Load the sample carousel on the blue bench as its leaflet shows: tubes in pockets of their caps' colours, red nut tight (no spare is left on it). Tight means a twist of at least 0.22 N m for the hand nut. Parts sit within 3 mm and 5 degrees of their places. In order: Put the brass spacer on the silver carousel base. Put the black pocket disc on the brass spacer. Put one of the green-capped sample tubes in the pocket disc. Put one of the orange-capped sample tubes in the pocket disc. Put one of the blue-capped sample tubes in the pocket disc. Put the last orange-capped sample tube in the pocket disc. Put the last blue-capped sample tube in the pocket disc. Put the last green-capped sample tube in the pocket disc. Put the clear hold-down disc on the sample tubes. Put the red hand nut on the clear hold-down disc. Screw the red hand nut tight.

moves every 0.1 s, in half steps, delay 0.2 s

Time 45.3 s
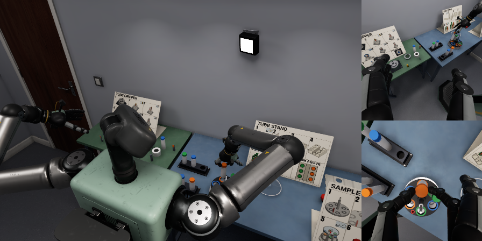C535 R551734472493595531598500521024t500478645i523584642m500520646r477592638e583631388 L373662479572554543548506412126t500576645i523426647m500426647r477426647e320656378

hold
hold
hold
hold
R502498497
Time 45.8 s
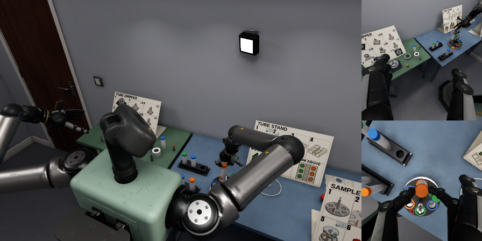C535 R551735472493595531598500522024t500478645i523583643m500520646r477590639e583632388 L373662479572554543548506412126t500576645i523426647m500426647r477426647e320656378

hold
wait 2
R498508492502500501500
R496520486503500499500
R496526486
R499528493
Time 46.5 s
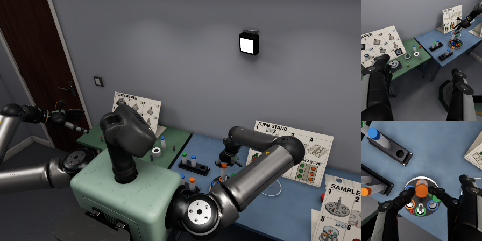C535 R551736471493595532598500522024t500478645i523583643m500520646r477590639e583632387 L373662479572554543548506412126t500576645i523426647m500426647r477426647e320656378

R500532496
R502538497
R502540497
R501538498
R499522497
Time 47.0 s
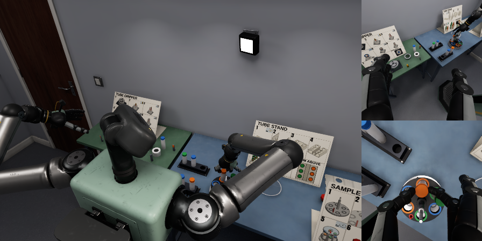C535 R551745470494595532598499522024t500478645i523583643m500520646r477590639e584637389 L373662479572554543548506412126t500576645i523426647m500426647r477426647e320656378

hold
hold
R502502497
Rt500504499m500494499
R502500497500502500500t500501500m500498500
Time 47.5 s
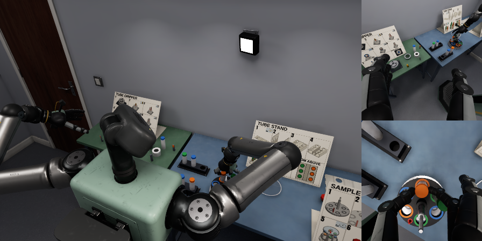C535 R550749470494594532598499522024t500478645i523583643m500520646r477590639e584640390 L373662479572554543548506412126t500576645i523426647m500426647r477426647e320656378

R502500497499504502500t500499500m500501500r500501500
hold
R501498498t500499500
R501494498t500499500m500501500r500500501
R499490497t500497500m500503500r500498501
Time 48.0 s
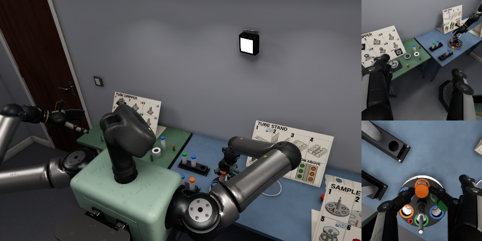C535 R551749470494595532598500520027t500477645i523583643m500522646r477590639e584640390 L373662479572554543548506412126t500576645i523426647m500426647r477426647e320656378

R496476500t500493500i500507496m500507500r500504498
R489462507t500491500i500512493m500508500r500505496
R470462524502502501500i500513491r500513490
R451472541500504500500i500512492m500504500r500510492
R433480557500506500500i500509493e445488568
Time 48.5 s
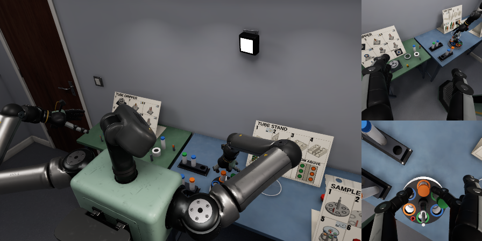C535 R549744472494594532598500520041t500470645i523591638m500529647r477591639e583638390 L373662479572554543548506412126t500576645i523426647m500426647r477426647e320656378

R421486566500508500500r500507494e434494575
R418486568500508500500
R419488566500506500500i500502498r500504496
R420486567502506501500i500501499r500502498
R421488566502506501500
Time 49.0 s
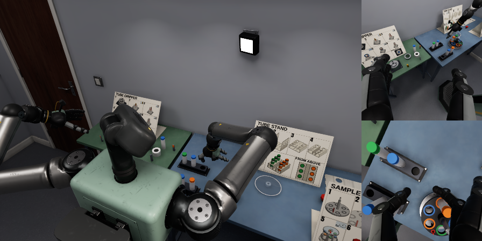C535 R529739489496595532599500514046t500467645i523602630m500531647r477602630e569636406 L373662479572554543548506412126t500576645i523426647m500426647r477426647e320656378

R431492557500506500500
R441500547500506500500
R464514530
R483524513
R497518501
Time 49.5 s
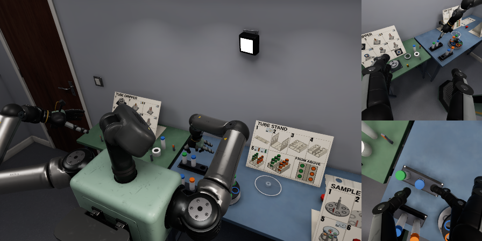C535 R511739505497595532600500508046t500467645i523602629m500531647r477602629e549639421 L372662479572554543548506412126t500576645i523426647m500426647r477426647e320656378

hold
R502498497
hold
R499500497t500502500m500498500
R502516497t500505500m500495500
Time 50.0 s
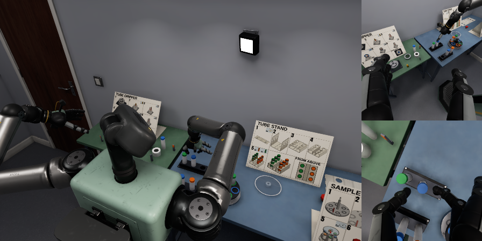C535 R510742506497595532600500508046t500467645i523602629m500531647r477602629e546642423 L373662479572554543548506412126t500576645i523426647m500426647r477426647e320656378

R503532495t500505500
R503536495t500505500m500495500
R503530495t500505500m500495500
R502516497t500505500m500495500
Rt500505500m500495500
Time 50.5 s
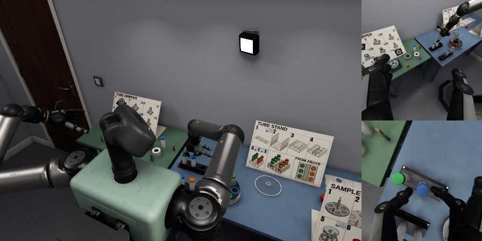C535 R510748505497595532600500508036t500472645i523602629m500526647r477602629e545645423 L373662479572554543548506412126t500576645i523426647m500426647r477426647e320656378

Rt500505500m500495500
Rt500505500m500495500
Rt500501500m500498500
Rt500504499i500498502m500493498r500498502
Rt500505498i500494505m500491497r500494505
R500496496t500507498m500490497
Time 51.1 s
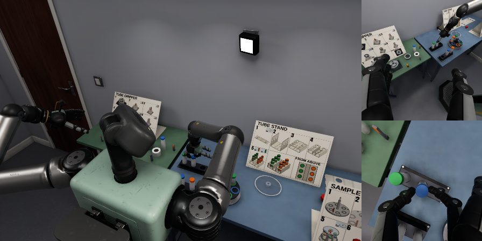C535 R510750505497595532600500508026t500478645i523602629m500521647r477602629e545647423 L373662479572554543548506412126t500576645i523426647m500426647r477426647e320656378

R500478496i500494505r500494505
R504456493502504501500i500494505r500494505
R515436478502516501500i500493505r500493505
R528428458500530500500
R541438436500544500500
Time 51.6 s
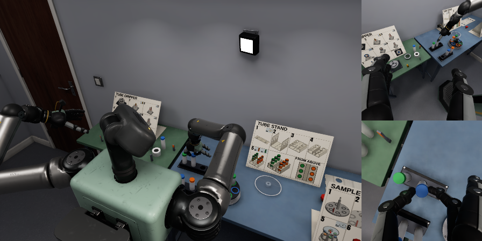C535 R510744504498594533600500506024t500478645i523594636m500520647r477594636e547644423 L373662479572554543548506412126t500576645i523426647m500426647r477426647e320656378

R553460419500552500500i500496502r500497502
R560482414499556502500i500496503r500496502
R564494412497556501500i500495503
R563502409497554501500e538492469
R562502411500554500500i500500499r500497502
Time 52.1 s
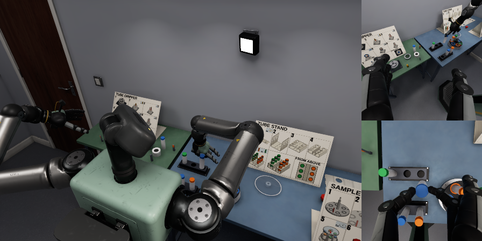C535 R524732486512594531593501462024t500478645i523587641m500520647r477587641e559635414 L373662479572554543548506412126t500576645i523426647m500426647r477426647e320656378

R558500418500552500500i500500499r500496502
R550500427497546501500i500498501e523488476
R536508449497532501500e507480488
R520514470498518499500e499488497
R508510486
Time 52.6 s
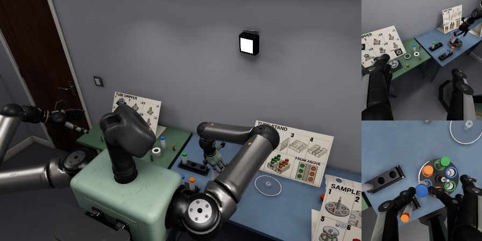C535 R539733465524595522566501425024t500478645i523584642m500520647r477582643e570633405 L373662479572554543548506412126t500576645i523426647m500426647r477426647e320656378

hold
hold
hold
R497508494501500498500
R491520492502500497500
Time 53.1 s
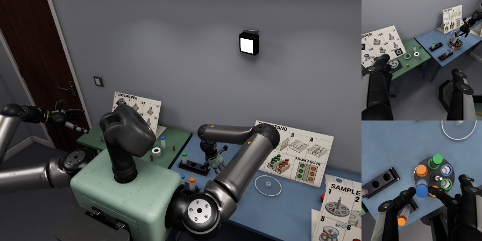C535 R541735463526595520563500422024t500478645i523582643m500520647r477582643e570631404 L373662479572554543548506412126t500576645i523426647m500426647r477426647e320656378

R492526493502500497500
R497526498
R501532498
R502538497
R502542497
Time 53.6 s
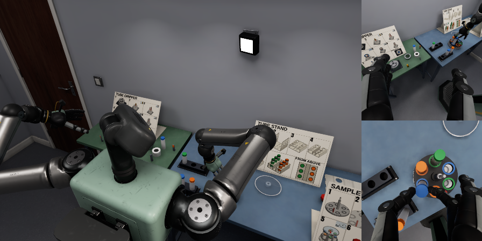C535 R539741462528594521562499422024t500478645i523582643m500520647r477582643e568635407 L373662479572554543548506412126t500576645i523426647m500426647r477426647e320656378

R501536498
R499522497
hold
hold
hold
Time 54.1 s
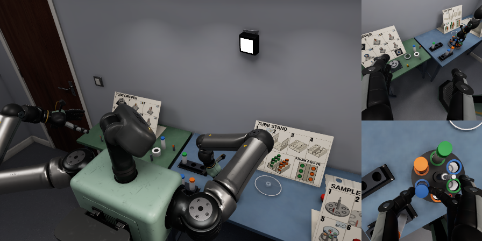C535 R539749462528594521562499422023t500479645i523582643m500520647r477582643e567641409 L373662479572554543548506412126t500576645i523426647m500426647r477426647e320656378

R502500497502502501500t500504499m500494498
Rt500501499m500497499
Rt500500499m500499500
R500498496500502500500t500500499m500499500
R502496497t500499500m500501500
R501492498
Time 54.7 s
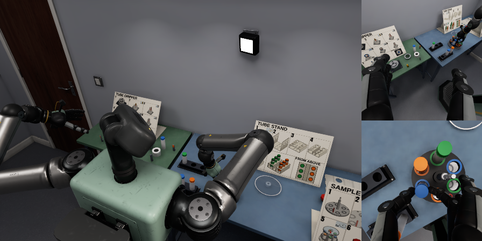C535 R539749462527594522562500421025t500478645i523582643m500521647r477582643e568641409 L373662479572554543548506412126t500576645i523426647m500426647r477426647e320656378

R498474496t500497500m500503499
R491456495499496502500t500493500i500507496m500506499r500507496
R472448496496474502500t500491500i500513492m500509500r500513492
R450452495491448504500i500513491r500515490
R435466493491436504500t500495500i500512491r500513491e493468496
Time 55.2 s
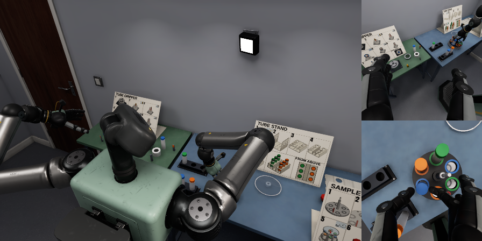C535 R538744462527594522562500421032t500474645i523583643m500524646r477583643e568638408 L373662479572554543548506412126t500576645i523426647m500426647r477426647e320656378

R423480493493430505500i500509493r500509494
R419494493494428503500r500505496
R420498496498430503500i500503497r500502498
R428502494501436503500r500502498
R441508494502446501500i500501499r500504497
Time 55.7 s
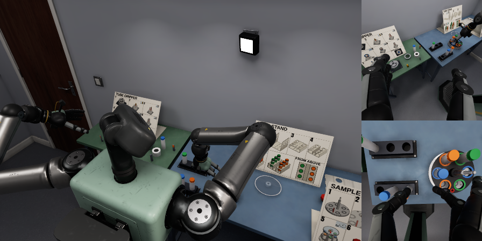C535 R520737461510596525595498469046t500467645i523601631m500531647r477601631e567631407 L373662479572554543548506412126t500576645i523426647m500426647r477426647e320656378

R464520495502466501500
R483528497r500502498
R495520497502498501500
hold
hold
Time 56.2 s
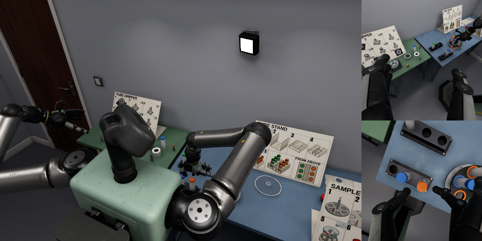C535 R506741460498596527600500508046t500467645i523602629m500531647r477603629e564634410 L373662479572554543548506412126t500576645i523426647m500426647r477426647e320656378

hold
R502516497t500502500m500498500
R503534495t500505500m500495500
R503538495
R504530498t500505500m500495500
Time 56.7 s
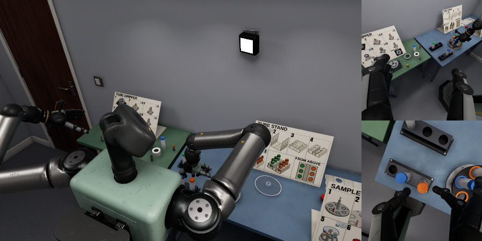C535 R506743460498596528600500508046t500467645i523602629m500531647r477603629e564636410 L373662479572554543548506412126t500576645i523426647m500426647r477426647e320656378

R502518497t500505500m500495500
Rt500505500m500495500
Rt500505500m500495500
Rt500505500m500495500
Rt500505500m500495500
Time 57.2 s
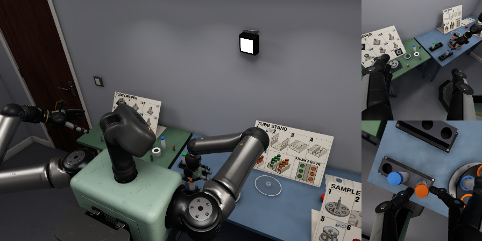C535 R507750460498596528600500508031t500474645i523602629m500523646r477603629e564640411 L373662479572554543548506412126t500576645i523426647m500426647r477426647e320656378

Rt500501500m500499500
Rt500503499i500498502m500493498r500497502
R502496497t500505498i500495504m500491497r500494505
R504480498t500506498i500494505m500490497r500494505
R506462497500502500500i500494505r500494505
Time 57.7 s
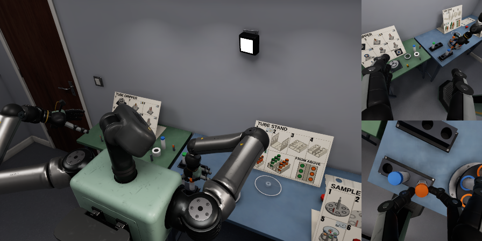C535 R506750460498596528600500508026t500477645i523602629m500521647r477602630e564640411 L373662479572554543548506412126t500576645i523426647m500426647r477426647e320656378

R524450490500510500500i500494505r500494505e514462480
R545450482499520502500i500493505r500493505e526460466
R571458476499530502500i500493504r500493504
R587472471500536500500i500493504r500495503
R595476471500538500500i500493504r500495503
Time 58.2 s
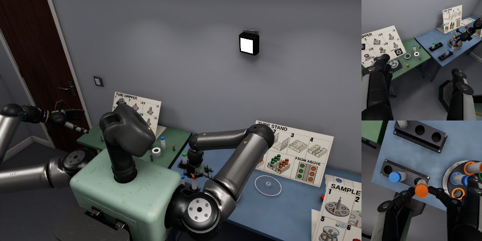C535 R512741458500596528600500500024t500478645i523593637m500520647r477593637e568633406 L372662479572554543548506412126t500576645i523426647m500426647r477426647e320656378

R595478471500538500500i500494503r500494503
R582480473500534500500
R570484478500530500500
R547496485498520499500
R527506490498512499500e504498493
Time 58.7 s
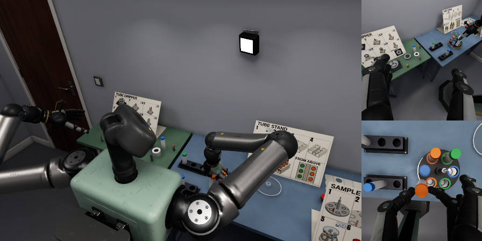C535 R536734452508596527594501467024t500478645i523583642m500520647r477583642e580630391 L373662479572554543548506412126t500576645i523426647m500426647r477426647e320656378

R512506495
hold
hold
hold
R496510491504500498500
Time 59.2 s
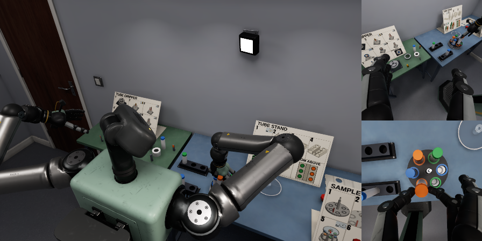C535 R543735450512596525590500457024t500478645i523582643m500520647r477582643e582630388 L373662479572554543548506412126t500576645i523426647m500426647r477426647e320656378

R492520486
R493524489501500498500
R497526494501500498500
R500534496
R500540496
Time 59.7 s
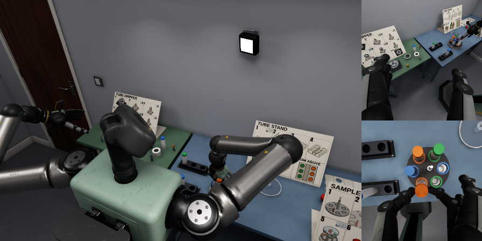C535 R541738448513596526590499457024t500478645i523582643m500520647r477582643e582632389 L373662479572554543548506412126t500576645i523426647m500426647r477426647e320656378

R500542496
R501538498
R501522498
hold
hold
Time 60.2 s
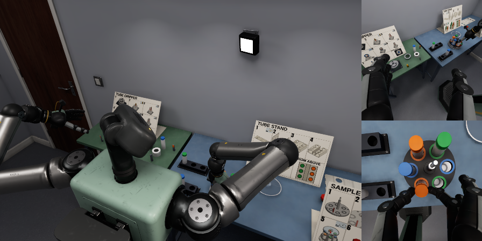C535 R541749448513596526590499457024t500478645i523582643m500520647r477582643e582639392 L373662479572554543548506412126t500576645i523426647m500426647r477426647e320656378

R502502497500502500500t500504499m500493498
R502500497499504502500t500501500m500498500
Rt500499500m500501500
hold
R502498497t500499500m500501500
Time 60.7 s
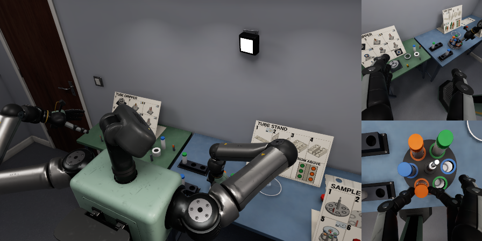C535 R541749448513596526590499456024t500478645i523582643m500520647r477582643e582639393 L373662479572554543548506412126t500576645i523426647m500426647r477426647e320656378

R501490498t500499500
R498474499t500497500m500503500
R490460501502498501500t500493500i500507496m500507500r500507496
R466450508500488500500t500491500i500513492m500510500r500513492e485464510
R443450519498476499500t500493500i500515491r500515490e471462527
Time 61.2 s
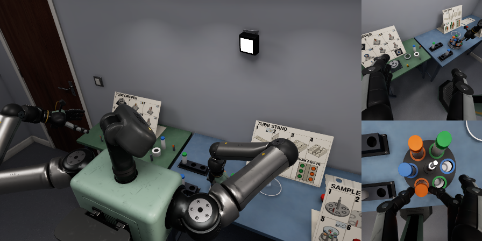C535 R541747448513596526590500456029t500475645i523582643m500522647r477582643e582638392 L373662479572554543548506412126t500576645i523426647m500426647r477426647e320656378

R420464528497468501500i500512492r500513491e460474542
R407482535497466501500i500508494e451488555
R403492537499466502500r500505496e444496558
R401496536500466500500i500503497
R402498534500466500500
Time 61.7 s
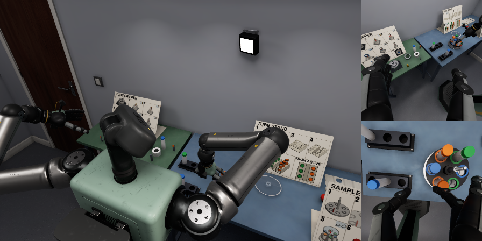C535 R524737454507596527597499476047t500467645i523599632m500532647r477600631e573631400 L373662479572554543548506412126t500576645i523426647m500426647r477426647e320656378

R405500534502466501500
R415502528502468501500
R432508523502472501500
R457518515502484501500
R480526507502494501500
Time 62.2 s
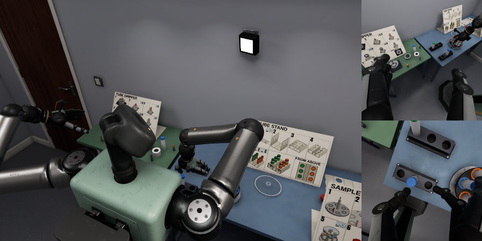C535 R498737464498596528600499508047t500467645i523602629m500532647r477602629e557632414 L373662479572554543548506412126t500576645i523426647m500426647r477426647e320656378

R495518502
hold
hold
hold
R503518495t500502500m500498500
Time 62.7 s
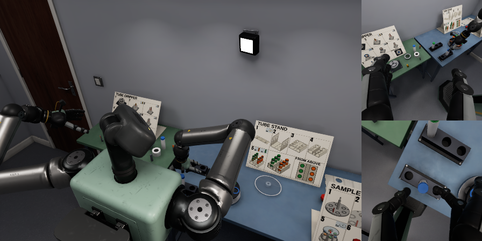C535 R492742467496596528599500515047t500467645i523602629m500532647r477602629e553636418 L373662479572554543548506412126t500576645i523426647m500426647r477426647e320656378

R506534494t500505500m500494500
R505538496t500505500
R504530498t500505500m500494500
R502518497t500505500m500494500
Rt500505500m500494500
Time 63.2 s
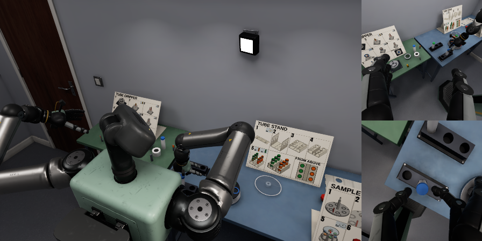C535 R492748466496596528599500515040t500470645i523602629m500527647r477602629e553639419 L373662479572554543548506412126t500576645i523426647m500426647r477426647e320656378

Rt500505500m500494500
Rt500505500m500494500
Rt500505500m500494500
Rt500502499i500500501m500496498
Rt500505498i500497503m500491496r500495504
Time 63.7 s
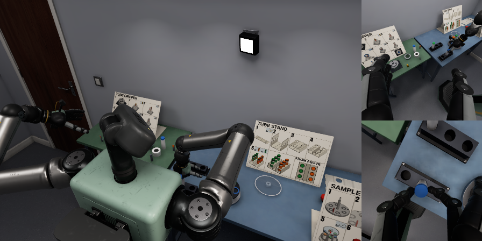C535 R492750466496596528599500515026t500476645i523602629m500520647r477602629e553641419 L373662479572554543548506412126t500576645i523426647m500426647r477426647e320656378

R502496497i500494505r500494505
R502478497t500507498i500494505m500491497r500494505
R499456497i500494505r500494505
R499430497i500494505r500493505
R502412497500502500500t500506498i500493505r500493505e503440483
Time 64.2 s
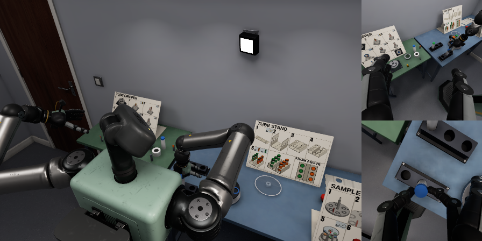C535 R493748466496596528599500515024t500477645i523598633m500519646r477597634e553640419 L373662479572554543548506412126t500576645i523426647m500426647r477426647e320656378

R500398496r500493504e500432479
R503394495500504500500r500494503e503434474
R513396494i500496502r500495503e512438467
R528406491499504502500i500496502r500496502e520446461
R556426486499504502500
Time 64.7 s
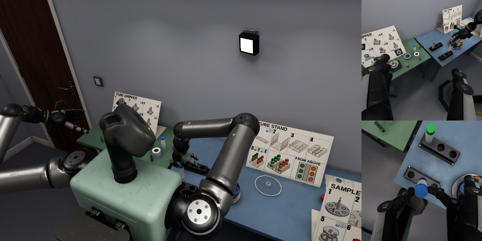C535 R493725466496596529599500513024t500477645i523589639m500519646r477587641e555624413 L373662479572554543548506412126t500576645i523426647m500426647r477426647e320656378

R582454482500504500500i500496502
R599476480500504500500
R605492477
R605498477500502500500
R605498477500504500500
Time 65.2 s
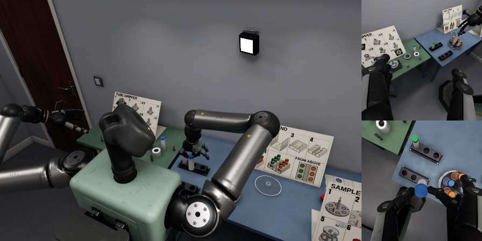C535 R509709463497596529600500510024t500477645i523584642m500519646r477583643e567616399 L373662479572554543548506412126t500576645i523426647m500426647r477426647e320656378

R606500475499504497500e550510432
R603500476499504497500e543510432
R605498477500504500500e538512432
R608498476500504500500
R602506478
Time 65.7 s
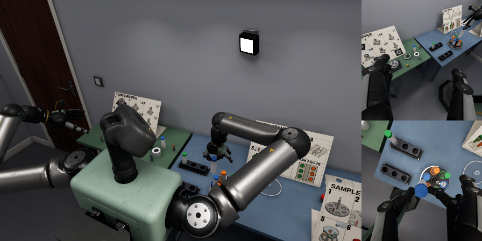C535 R537709457498596529600500507024t500477645i523583643m500519646r477583643e583620380 L373662479572554543548506412126t500576645i523426647m500426647r477426647e320656378

R594520480500504500500
R572546483
R548570488499504497500
R524586495499504497500
R505588498501504498500e506538517
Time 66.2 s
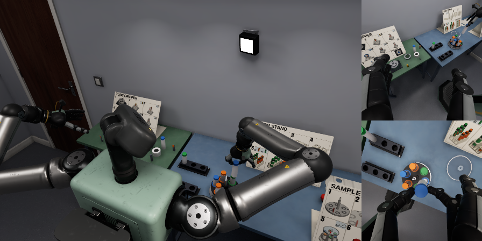C535 R563714453498596529600501504024t500477645i523583643m500519646r477583643e591627365 L373662479572554543548506412126t500576645i523426647m500426647r477426647e320656378

R499572497e503528515
R499548497e501518510
R499524497
R499506497
hold
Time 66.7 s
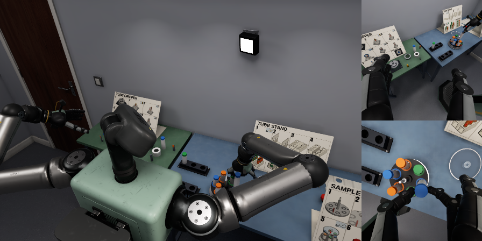C535 R566734452500596528600500502024t500477645i523583643m500519646r477583643e593635368 L373662479572554543548506412126t500576645i523426647m500426647r477426647e320656378

hold
R498508492502502501500
R494518487503502502500
R495526488
R499526493
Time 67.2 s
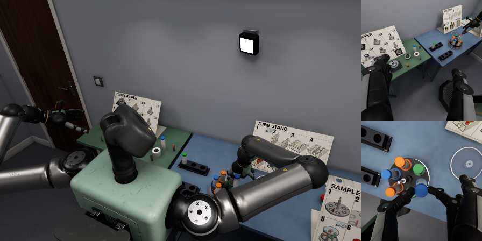C535 R565736451500596529600500501024t500477645i523583643m500519646r477583643e593636368 L373662479572554543548506412126t500576645i523426647m500426647r477426647e320656378

R500534496
R499538497
R501542498
R501536498
R500522496
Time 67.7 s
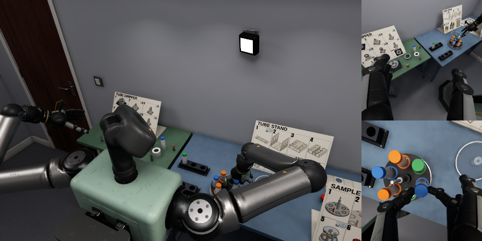C535 R565745451499595530600501501024t500477645i523583643m500519646r477583643e593641369 L373662479572554543548506412126t500576645i523426647m500426647r477426647e320656378

R499506497
hold
hold
Rt500504499m500493498
R502502497500502500500t500501500m500498500
